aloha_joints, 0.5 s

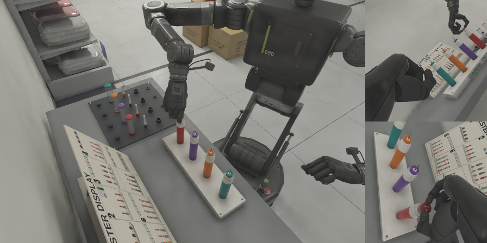R joints 86 61 -88 122 65 -59 35, 441 -189 157, -4 -3 -100, 86 50 -5, 7, tips 17 31 106, 18 61 108, 6 44 65, -10 42 57, -22 42 53. L joints 14 83 -51 111 29 39 19, 387 249 118, 55 -57 -61, -25 58 -77, 0, tips 35 -65 102, 21 -42 64, 6 -40 64, -10 -38 59, -22 -37 55. Torso joints 277. Base. Camera 916 159 741, -57 -40 -72, -59 80 2
[0.238, 1.440, -0.894, 1.930, 0.507, 0.673, 0.329, 0.00, 0.035, -0.065, 0.102, 0.021, -0.042, 0.064, 0.006, -0.040, 0.064, -0.010, -0.038, 0.059, -0.022, -0.037, 0.055, 1.494, 1.071, -1.531, 2.122, 1.139, -1.037, 0.620, 0.08, 0.017, 0.031, 0.106, 0.018, 0.061, 0.108, 0.006, 0.044, 0.065, -0.010, 0.042, 0.057, -0.022, 0.042, 0.053, 0.277, 0.000, 0.000, 0.000]

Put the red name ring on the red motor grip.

[0.238, 1.440, -0.894, 1.929, 0.507, 0.673, 0.329, 0.00, 0.035, -0.065, 0.101, 0.021, -0.042, 0.064, 0.006, -0.040, 0.064, -0.010, -0.038, 0.059, -0.022, -0.037, 0.055, 1.482, 1.069, -1.535, 2.117, 1.124, -1.026, 0.621, 0.04, 0.018, 0.032, 0.105, 0.018, 0.057, 0.106, 0.006, 0.044, 0.065, -0.011, 0.042, 0.058, -0.021, 0.041, 0.053, 0.277, 0.000, 0.000, 0.000]
